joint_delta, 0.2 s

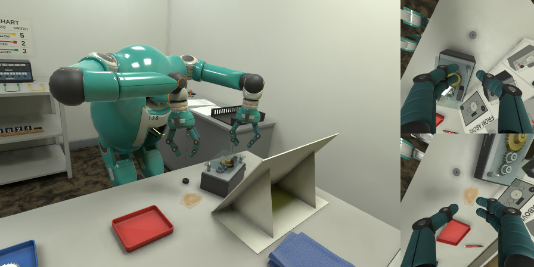R joints 91 67 -64 127 -100 85 -126, 434 -145 159, 20 7 -98, 87 44 20, 32, tips 0 -25 145, 12 25 147, -12 24 147. L joints 93 46 -59 92 -96 98 87, 521 101 157, -1 -1 -100, 92 39 -2, 32, tips 0 25 146, 12 -24 147, -12 -24 146. Torso joints 431. Base. Camera 936 -712 519, -58 74 -35, 76 64 9

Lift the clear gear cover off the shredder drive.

R451589531568413419523500t500500500i500500500m500500500 L542418483423494504433499t500500500i500500500m500500500
